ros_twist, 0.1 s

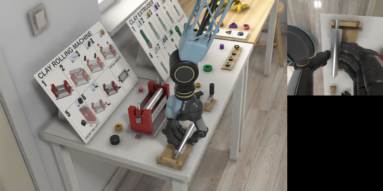R 661 -1 57, 0 0 -100, 91 -42 1, 17, tips 0 -21 175, 30 19 178, 0 20 178, -30 20 178. Base. Camera 702 918 917, 7 -80 -59, -100 -2 -9

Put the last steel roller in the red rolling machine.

twist: {linear: {x: 0.014, y: -0.016, z: 0.146}, angular: {x: 0.10, y: 0.16, z: 0.00}}
gripper: {position: 0.003}
thumb: {thumb_x: 0.000, thumb_y: 0.000, thumb_z: 0.000}
index: {index_x: 0.000, index_y: 0.000, index_z: 0.000}
middle: {middle_x: 0.000, middle_y: 0.000, middle_z: 0.000}
ring: {ring_x: 0.000, ring_y: 0.000, ring_z: 0.000}
cmd_vel: {linear: {x: 0.000, y: 0.000}, angular: {z: 0.00}}
